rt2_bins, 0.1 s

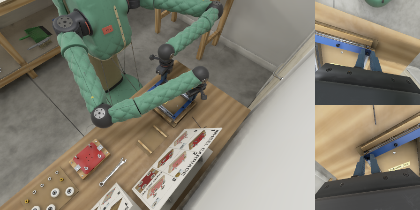R 798 14 70, 0 0 -100, -28 -96 0, 16. L 578 16 70, 0 0 -100, -7 100 0, 16. Base. Camera 1018 -549 974, -32 37 -87, 74 67 2

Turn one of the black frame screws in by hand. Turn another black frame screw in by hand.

0 128 128 128 128 128 169 217 128 128 128 127 128 169 217 128 128 128
